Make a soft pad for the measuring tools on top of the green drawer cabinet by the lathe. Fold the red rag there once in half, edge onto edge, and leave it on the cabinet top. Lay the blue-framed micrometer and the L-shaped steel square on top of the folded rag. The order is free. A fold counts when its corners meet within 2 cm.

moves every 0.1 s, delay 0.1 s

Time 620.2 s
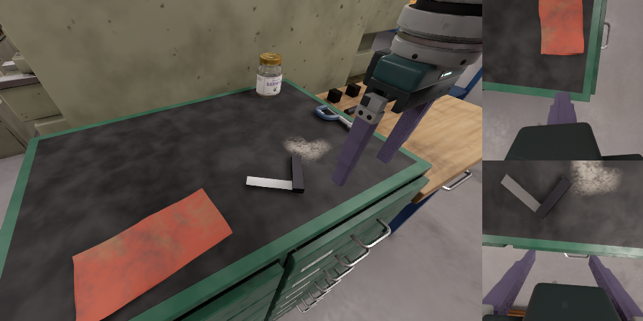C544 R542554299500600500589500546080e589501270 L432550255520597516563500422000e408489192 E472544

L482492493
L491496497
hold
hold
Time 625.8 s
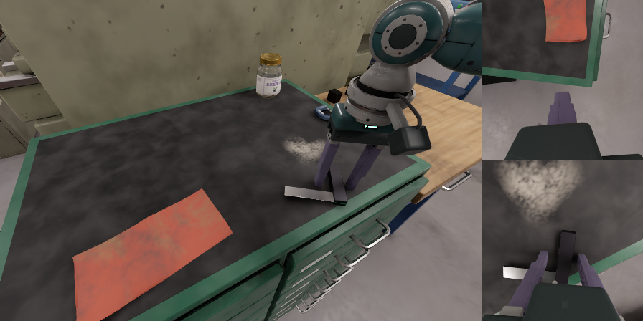C544 R542574309499600500599501485039e581509269 L425547253520597516563500422000e407486188 E472544

R501500500500500500466
R500500500
hold
hold
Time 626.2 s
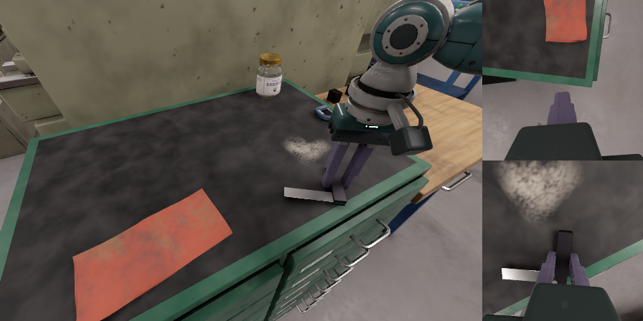C544 R542574309500600500599500485019e581509269 L425547253520597516563500422000e407486188 E472544

hold
hold
hold
R500496500
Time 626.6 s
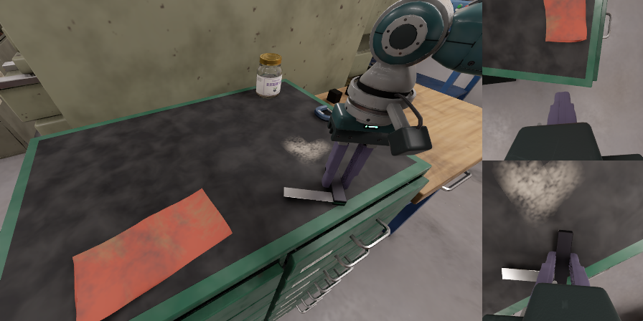C544 R542574309500600500599500485019e581509269 L425547253520597516563500422000e407486188 E472544

R500490500
R500481500
R497475500500499500500
R491473499500497499500
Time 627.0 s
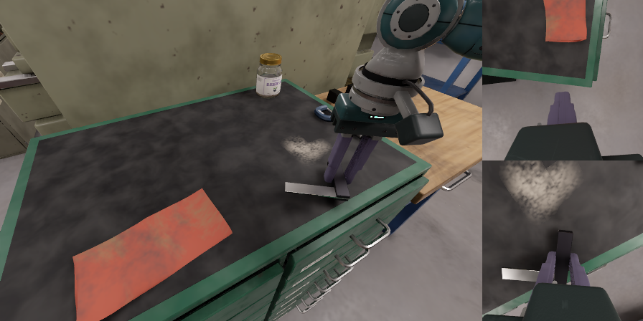C544 R542569309500600500599500485019e582508270 L425547253520597516563500422000e407486188 E472544

R484475496500494499500
R472483492500489500500
R463491490500485500500
R455497488499483500500
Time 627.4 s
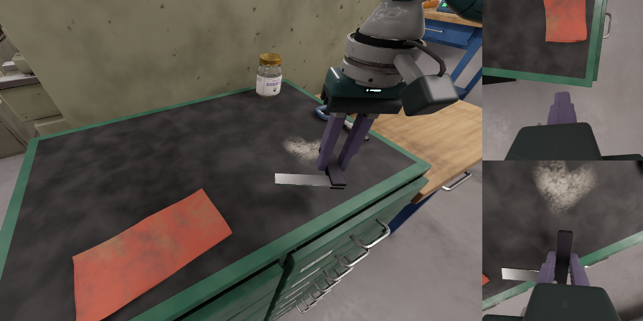C544 R534561306501600500600499496019e579507273 L425547253520597516563500422000e407486188 E472544

R453499488499482500500
R452500487500481501500
R452500487500481501500
R452500486500481501500
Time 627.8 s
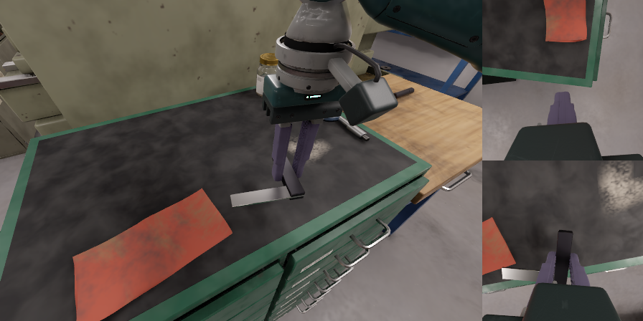C544 R513561301501600500597499525019e561510277 L425547253520597516563500423000e407486188 E472544

R452500487500481501500
R453500487500481501500
R456502488500482501500
R463508490500485500500
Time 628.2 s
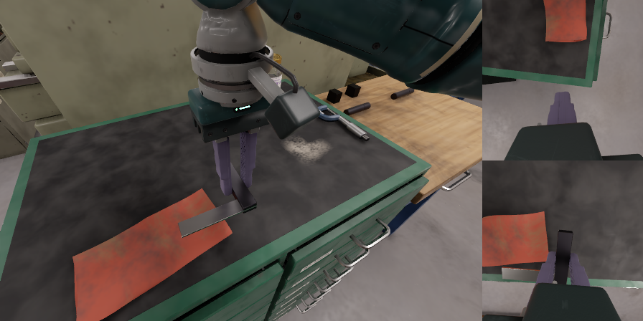C544 R494561296500600500587500549019e545510278 L425547253519597516563500423000e407486188 E472544

R473514493500490500500
R484520496500494501500
R493522498500497501500
R499520499
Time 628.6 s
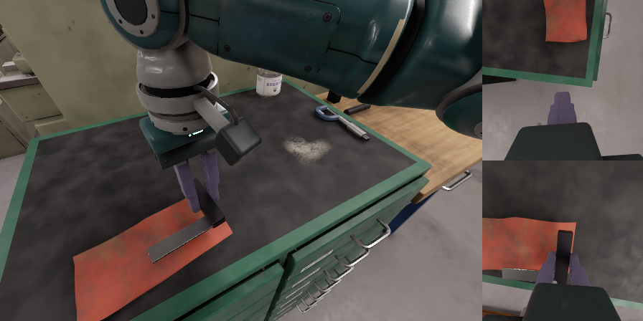C544 R486567294500600500582500557019e539510276 L425547253520597516563500422000e407486188 E472544

R499514500
R500509500
R500505500
hold
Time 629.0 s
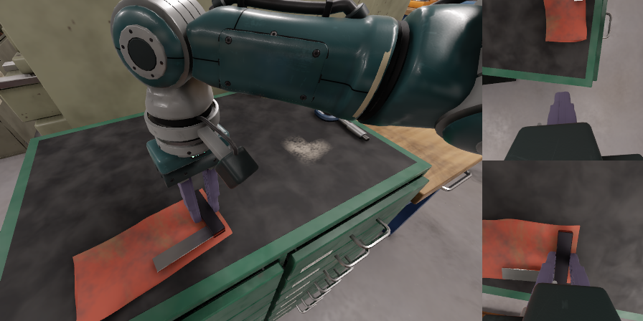C544 R486573294500600500582500558019e538511275 L425547253520597516563500422000e407486188 E472544

hold
hold
R500500500500500500514
hold
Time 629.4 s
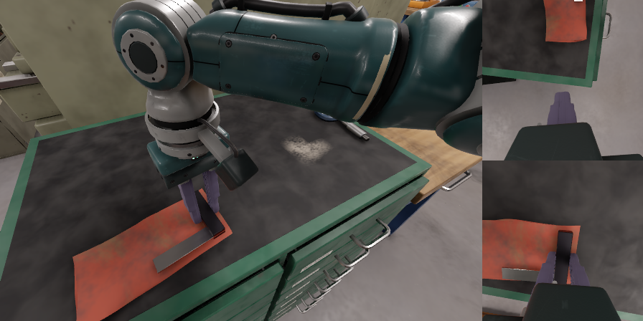C544 R486573294500600500582500558019e538511274 L425547253520597516563500422000e407486188 E472544

hold
R500500500
hold
hold
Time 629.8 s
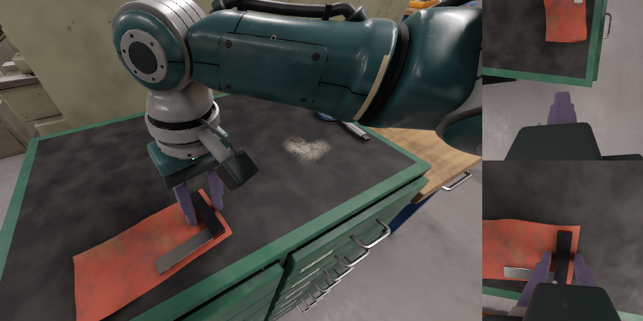C544 R486573294500600500582500558033e538511274 L425547253520597516563500422000e407486188 E472544

hold
hold
R500495500500500500509
R501490501
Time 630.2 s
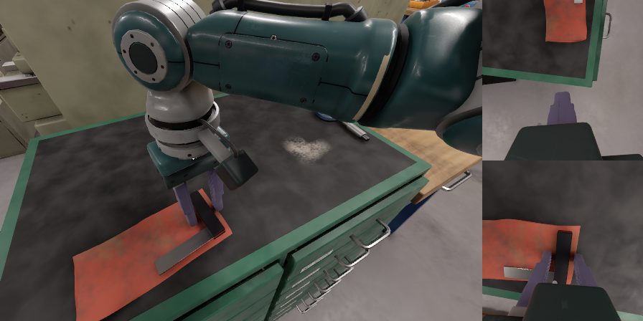C544 R486573294500600500582500558033e538511274 L425547253520597516563500422000e407486188 E472544

R504482503501500500500
R509478507502501501500
R518479514504502502500
R529484522505503503500e534497510
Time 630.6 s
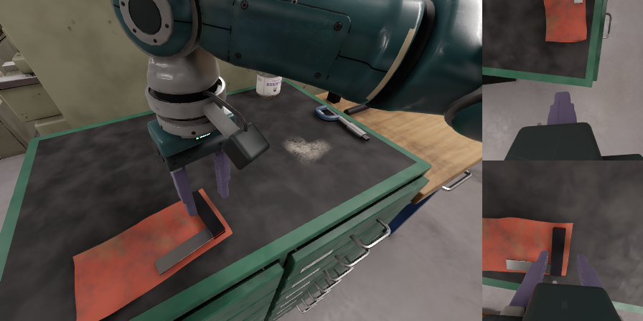C544 R490565297498600503582500557042e543510277 L425547253520597516563500422000e407486188 E472544

R539490528507504504500e545497508
R545494533508504505500
R547497535508504505500
R548497536509504505500
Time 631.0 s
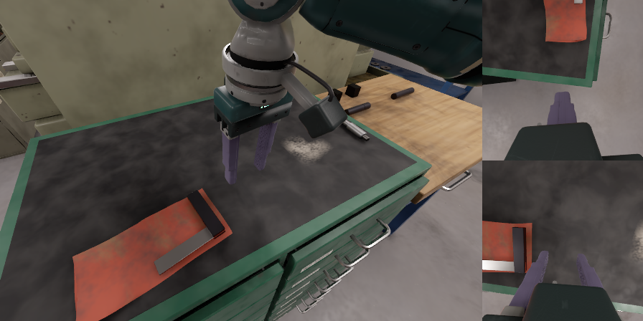C544 R504562307493599512585499553042e557509279 L425547253520597516563500422000e407486188 E472544

R547497535509505506500
R548497535509505506500
R548497536510504505500
R548497536510504504500
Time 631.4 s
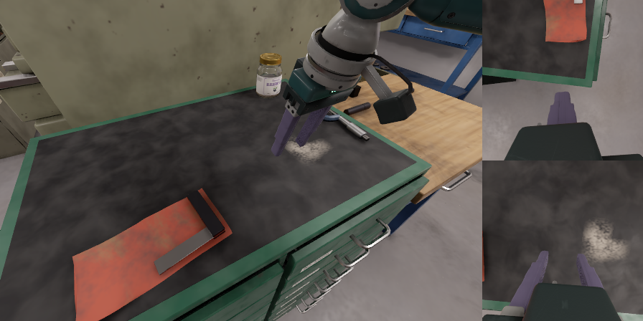C544 R523561321486596525588500547042e576505276 L425547253520597516563500422000e407486188 E472544

R549498536510505504500
R548498536510505505500
R548498536510504505500
R548497536510504504500
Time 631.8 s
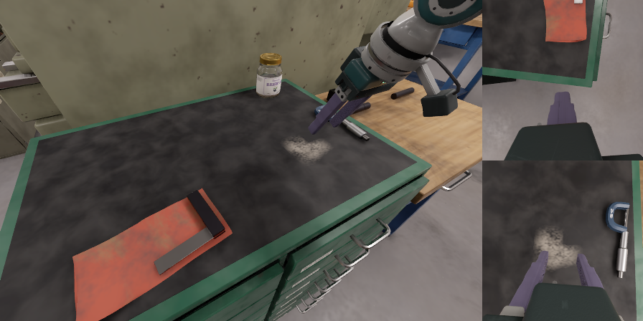C544 R543560335482591539591500542042e589499272 L425547253520597516563500422000e407486188 E472544

R546498533510504504500
R541498529509504503500
R531499522506504503500
R520498516504503502500
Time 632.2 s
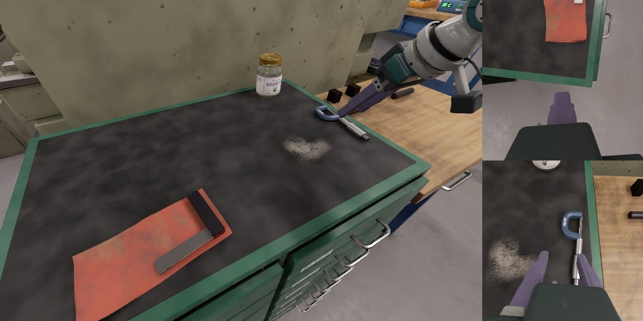C544 R560559348480584550593500537042e595494269 L425547253520597516563500422000e407486188 E472544

R509500507
R503500502
hold
hold
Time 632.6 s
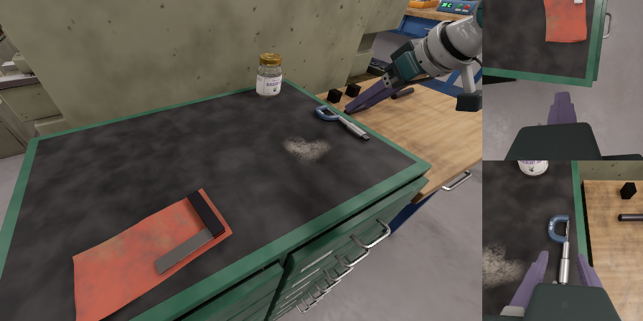C544 R564559351480583553593500536042e595493269 L425547253520597516563500422000e407486188 E472544

R500506504
R500512508501501500500
R499519513501502500500
R500524514500503500500
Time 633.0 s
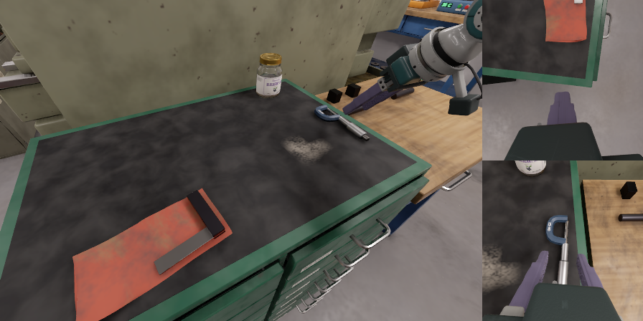C544 R564563353480582553594500534042e591497271 L425547253520597516563500422000e407486188 E472544

R500525511500502499500
R500522506
R500516503
R500510501
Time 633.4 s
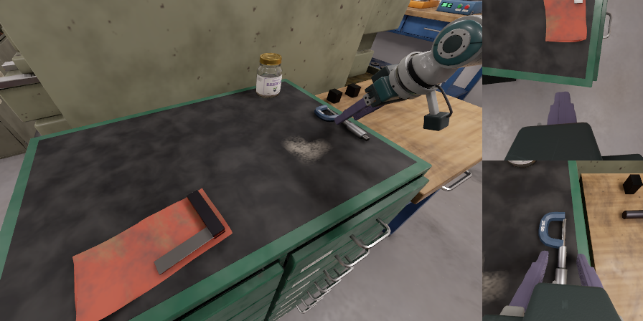C544 R564571356482583553594499533042e585502273 L425547253520597516563500422000e407486188 E472544

hold
hold
hold
R501500500500500500460
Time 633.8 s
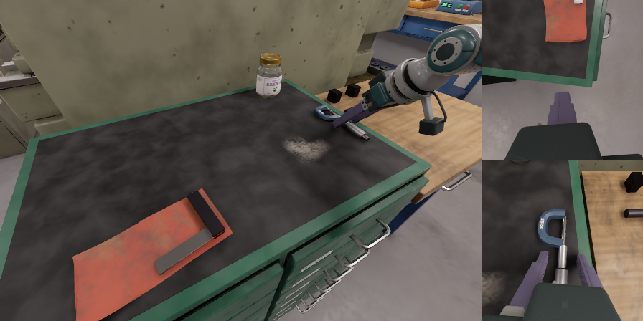C544 R564573356482582554594499533042e583503273 L425547253520597516563500422000e407486188 E472544

R501500500500500500460
R500500500500500500460
hold
hold
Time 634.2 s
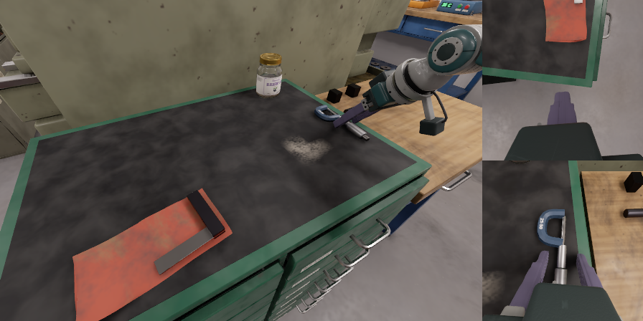C544 R564573356482582554594499533037e583503273 L425547253520597516563500422000e407486188 E472544

R500500500500500500467
hold
hold
hold
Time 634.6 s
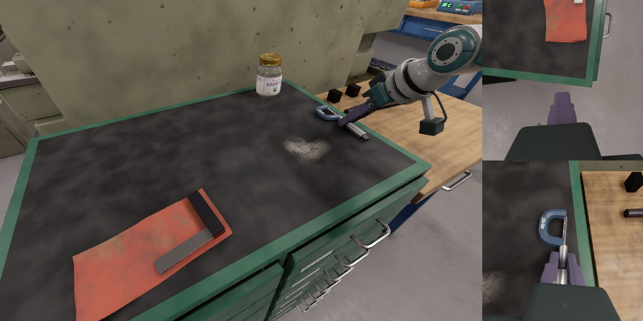C544 R564573356482582554594499533012e583503273 L425547253520597516563500422000e407486188 E472544

hold
hold
hold
R500496500
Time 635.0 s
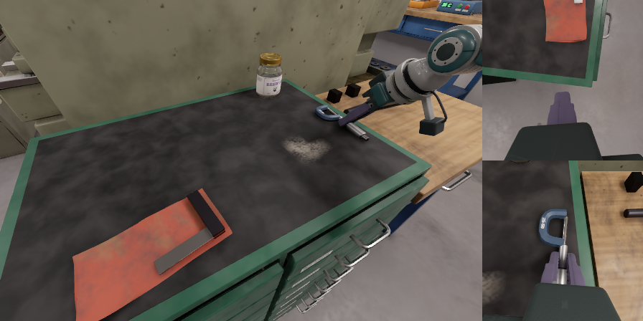C544 R564573356482582554594499533011e583503273 L425547253520597516563500422000e407486188 E472544

R500490500
R500479500500500501500
R498471500
R492470496500496501500
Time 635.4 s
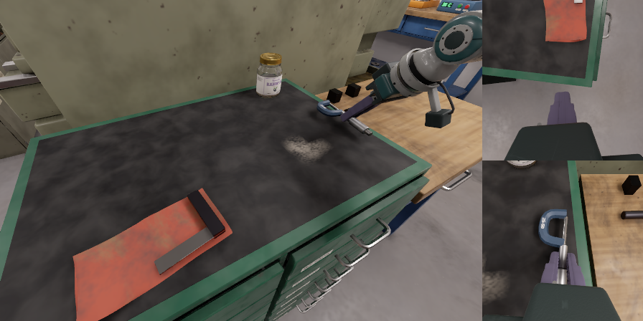C544 R564567356482583553594500533011e586501273 L425547253520597516563500422000e407486188 E472544

R484476490500492501500
R475485483500487501500
R468493478500483501500
R463497475500481501500
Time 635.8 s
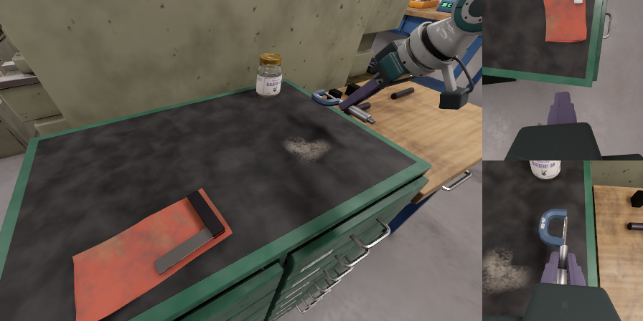C544 R556559351475583550590500545011e591496271 L425547253520597516563500422000e407486188 E472544

R463499474500480501500e504496498
R462499473500479500500
R462499473500479500500
R460499473500480501500
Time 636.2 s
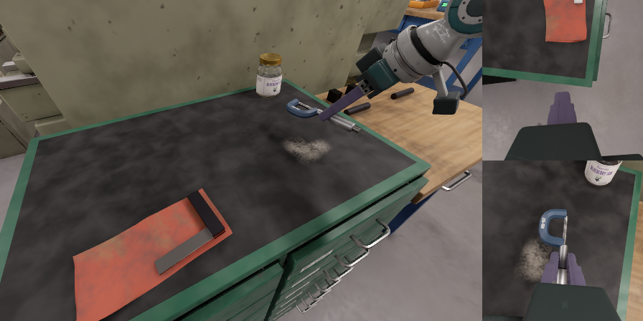C544 R541559341462583541574500568011e593495270 L425547253520597516563500422000e407486188 E472544

R461500474500480501500
R461499474501480501500
R461499473501479501500
R461499473500479501500
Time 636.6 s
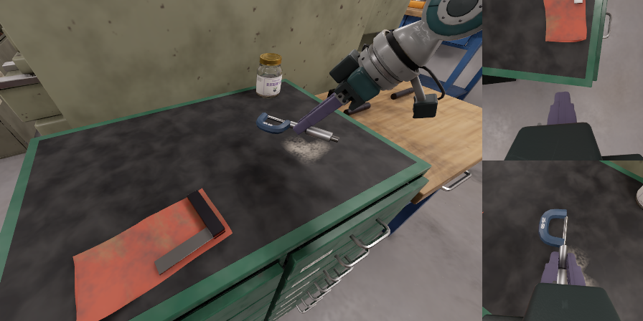C544 R524559329451582528549500587011e589498272 L425547253520597516563500422000e407486188 E472544

R462499473500480500500
R462499473500480500500
R462500473500480501500
R461499474500479501500
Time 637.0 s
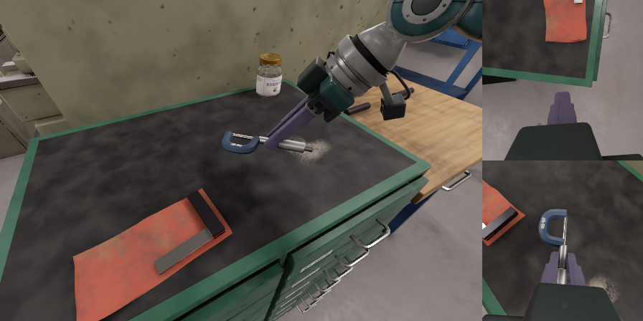C544 R509559318445583513523500597011e583502274 L425547253520597516563500422000e407486188 E472544

R461499474500480501500
R462499474500480501500
R462499473500480501500
R461499473500480500500
